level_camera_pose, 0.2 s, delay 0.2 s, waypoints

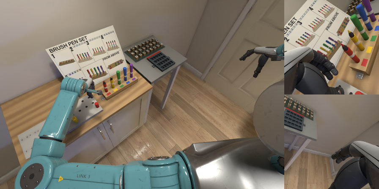R 557 440 492, 0 100 0, -11 0 99, 96, tips 15 -12 123, 21 106 124, 4 106 125. L -234 600 411, 0 100 2, 18 2 -98, 27, tips 15 -26 124, 24 -68 126, 6 -68 125. Base. Camera 742, 5 82 56, 100 -6 0
R639610373500600500489500599096t500500500i500500500m500500500 L442650353500600502518502402027t500500500i500500500m500500500 B500500500

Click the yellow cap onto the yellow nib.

R639610373500600500490500599096 L420664328500600502518502402027t499499500
